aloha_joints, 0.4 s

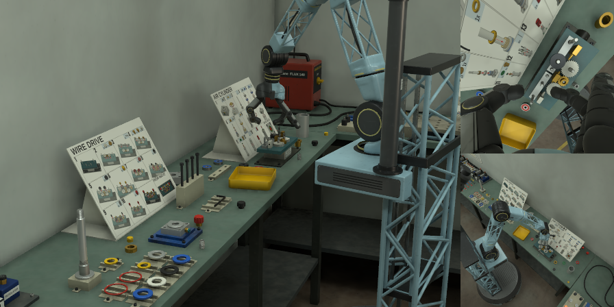R joints 7 18 -12 121 9 35 114, 603 -161 146, 13 -2 -99, -75 -66 -9, 46, tips 0 -35 158, 30 113 166, 0 34 160, -30 120 161. Torso joints 480. Base. Camera -812 2098 809, 55 -78 -28, -82 -57 -1
[0.122, 0.308, -0.206, 2.107, 0.156, 0.606, 1.991, 0.30, 0.000, -0.035, 0.158, 0.030, 0.113, 0.166, 0.000, 0.034, 0.160, -0.030, 0.120, 0.161, 0.480, 0.000, 0.000, 0.000]

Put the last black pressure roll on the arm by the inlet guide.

[-0.146, 0.349, -0.305, 2.087, 0.065, 0.687, 2.510, 0.31, 0.000, -0.035, 0.158, 0.030, 0.120, 0.161, 0.000, 0.034, 0.160, -0.030, 0.126, 0.155, 0.480, 0.000, 0.000, 0.000]
